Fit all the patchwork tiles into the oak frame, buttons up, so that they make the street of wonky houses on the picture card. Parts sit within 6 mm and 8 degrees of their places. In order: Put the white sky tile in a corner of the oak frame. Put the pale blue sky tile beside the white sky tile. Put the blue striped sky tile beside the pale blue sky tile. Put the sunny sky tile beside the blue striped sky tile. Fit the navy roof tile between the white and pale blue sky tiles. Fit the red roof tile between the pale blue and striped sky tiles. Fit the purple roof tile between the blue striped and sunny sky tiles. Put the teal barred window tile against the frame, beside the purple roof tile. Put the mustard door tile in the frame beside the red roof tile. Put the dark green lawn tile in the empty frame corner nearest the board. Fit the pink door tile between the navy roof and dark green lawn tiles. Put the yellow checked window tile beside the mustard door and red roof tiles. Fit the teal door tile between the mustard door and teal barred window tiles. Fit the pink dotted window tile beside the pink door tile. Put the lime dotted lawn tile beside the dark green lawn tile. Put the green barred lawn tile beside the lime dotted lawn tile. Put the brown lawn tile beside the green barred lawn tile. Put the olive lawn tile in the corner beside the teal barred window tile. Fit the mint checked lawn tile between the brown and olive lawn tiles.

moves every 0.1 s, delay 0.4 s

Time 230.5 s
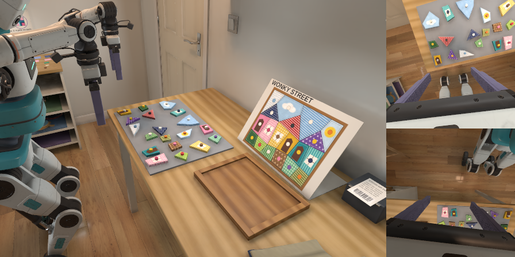C531 R422606442503600499456502590128e377544386 L414602538503600500535499406128e359556588

hold
L495500504500499500500
L487500511500497500500e488492516
L480500518500495500500e482489524
L476500522500494500500
L474501525500493500500
L471500527500492501500
L467498530500491501500
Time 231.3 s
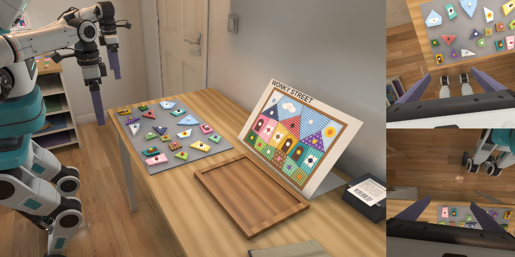C531 R422606442503600499456502590128e377544386 L410602542503600500538499407128e357555591

L464498532500491501500
L463499533500491501500
L463500534500491501500e460503529
L463500534500490501500
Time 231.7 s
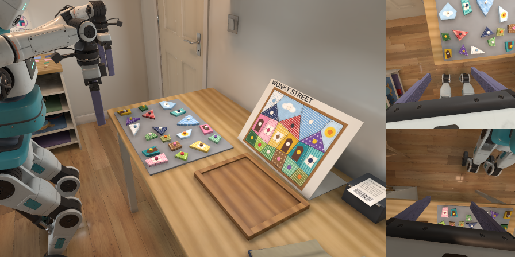C531 R422606442503600499456502590128e377544386 L396602555504600500550499413128e344554608

L463500533500490501500
L463499531500491501500
L464498529500492501500
L468498527501492501500
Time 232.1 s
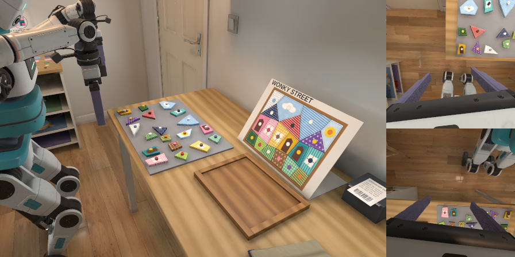C531 R422606442503600499456502590128e377544386 L382602567504600500560498420128e331555618

L472499525500493501500
L476500522500494501500e469506506
L480501519500495501500
L486501513501496501500
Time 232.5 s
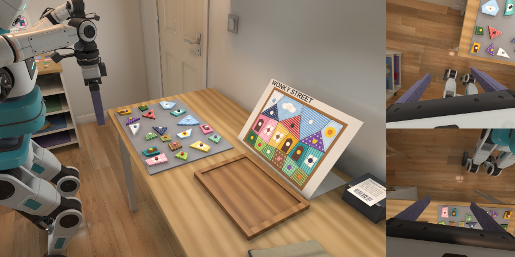C531 R422606442503600499456502590128e377544386 L364602582504600501572498430128e308561629

hold
hold
hold
hold
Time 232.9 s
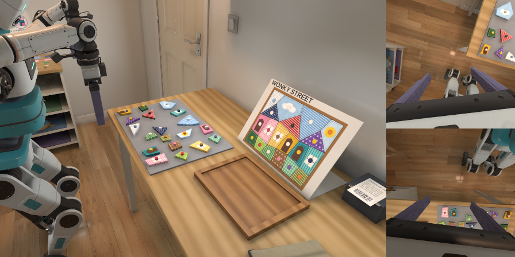C531 R422606442503600499456502590128e377544386 L356602590503600501577498436128e298563631

B500500499
B500500494
B500500485
B500500475
R500500499 B500500466
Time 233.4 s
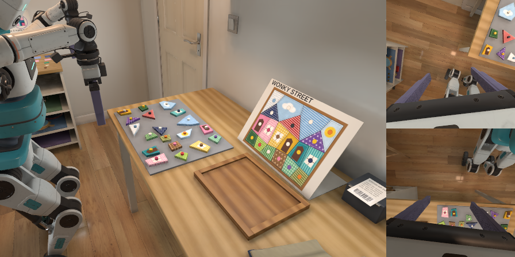C531 R422606442503600499456502590128e377544386 L356602590503600502577499436128e297564631

B500500457
B500500448
B500500440
R499500499 L501500499 B500500434
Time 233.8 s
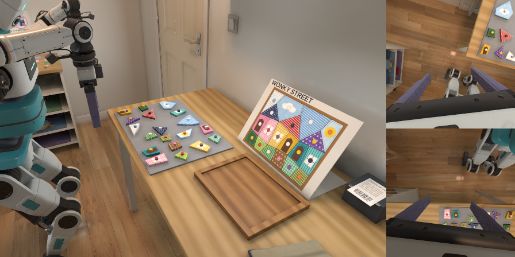C531 R420606438503600499460502592128e372544383 L360602588503600501574499433128e303564631

B500500430
B500500426
B500500423
B500500421
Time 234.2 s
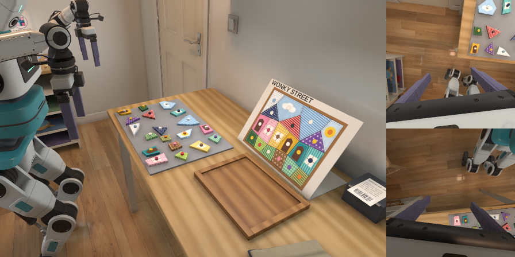C531 R407606418503600499477502597128e347545371 L376602577503600501561499421128e331564629

B500500421
B500500422
B500500424
B500500428
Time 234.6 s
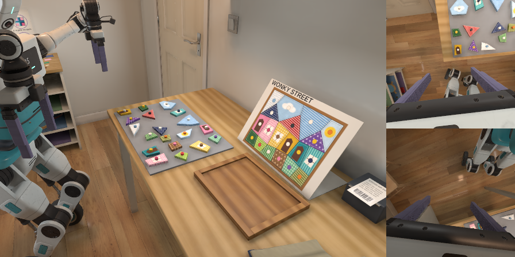C531 R390606399503600498497502600128e325545366 L391602561503600500544499410128e354563622

B500500433
B500500439
B500500445
B500500453
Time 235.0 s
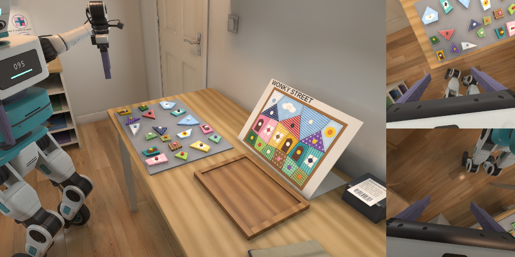C531 R361606380502600498524502597128e287545366 L405602536503600500519499402128e389563602

R501500500 B500500462
L500500501 B500500472
B500500481
B500500491
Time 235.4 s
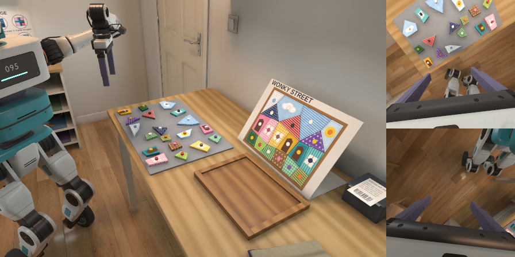C531 R342606372502600497539502592128e269545369 L410602519503600499502499400128e403563590

R501500501 L500500501 B503500498
B511500500
B522500500
B532500500
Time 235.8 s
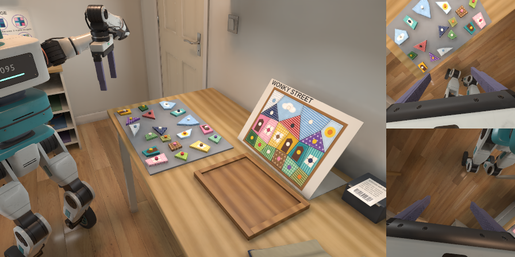C531 R330606369501600497547502588128e258545373 L412602509503600499493499400128e411564581

B541500500
B549500500
B555500500
B560500500
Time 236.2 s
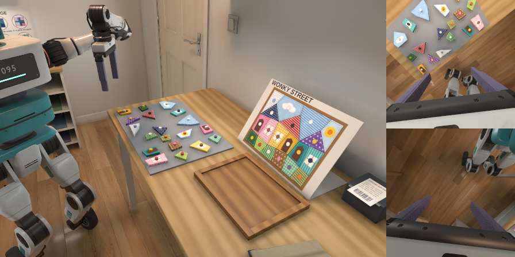C531 R334606367502600497548502588128e262544371 L416602507503600499493499400128e415564578

B564500500
B566500500
B567500500
B566500500
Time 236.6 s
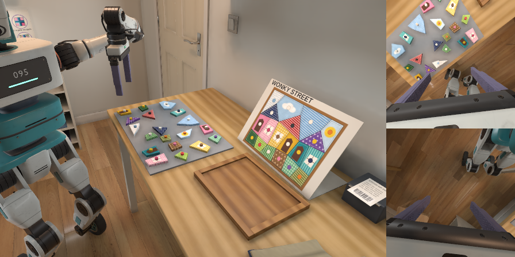C531 R355606354501600497548502588128e285544357 L437602494503600499493499400128e439564564

B563500500
B559500500
B553500500
B546500500
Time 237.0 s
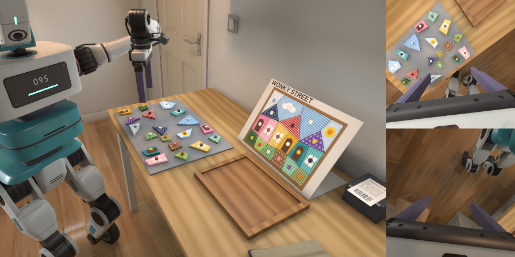C531 R376606341501600497548502588128e304544345 L459602480503600499493499400128e458564552

B538500500
B529500500
B519500500
B509500500
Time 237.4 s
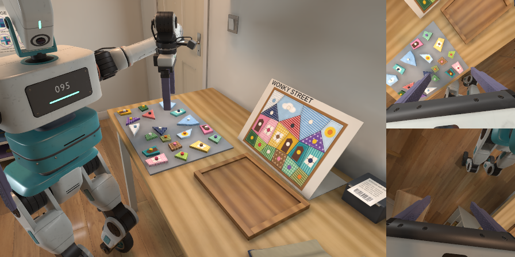C531 R399606327501600497548502588128e326544331 L481602466503600499493499400128e480564538

B502500501
B499500506
B499500512
B500500517
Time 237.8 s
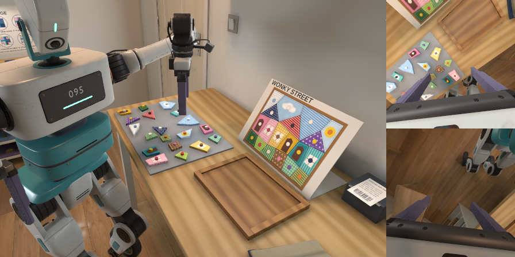C531 R411606319501600497548502588128e338544324 L493602459503600499493499400128e492564530

B501500523
B501500528
R501500500 L500500501 B501500533
B500500538
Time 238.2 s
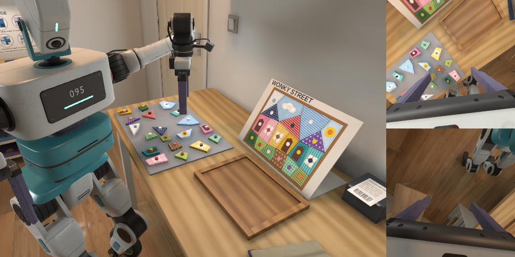C531 R413606320501600497546502589128e342544322 L492602462503600499495499400128e489564534

B500500544
B500500548
B500500552
B500500557
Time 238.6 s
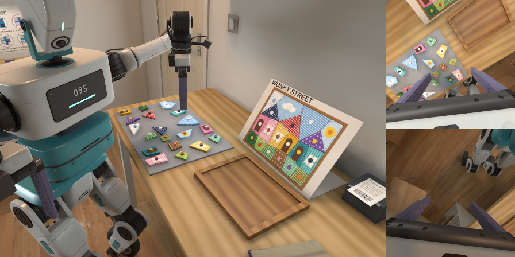C531 R423606323501600497539502592128e351544319 L491602470503600499503499400128e483564541

B500500561
B500500565
R501500500 B500500568
B500500571
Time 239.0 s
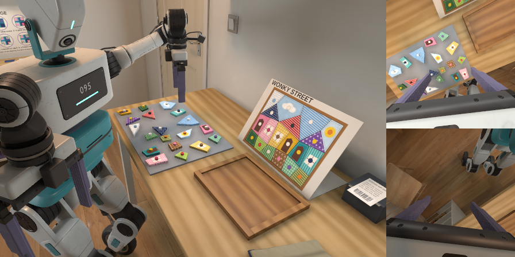C531 R441606329502600497525502597128e370544316 L486602485503600499517499402128e468564554

B500500574
L499500501 B500500577
B500500579
B500500580
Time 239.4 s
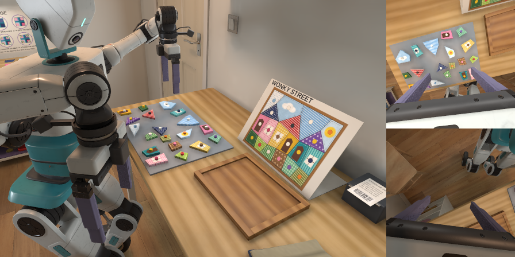C531 R465606345502600498503502600128e403544316 L474602506503600500539499408128e437564571

B500500582
B500500584
B500500584
B500500584
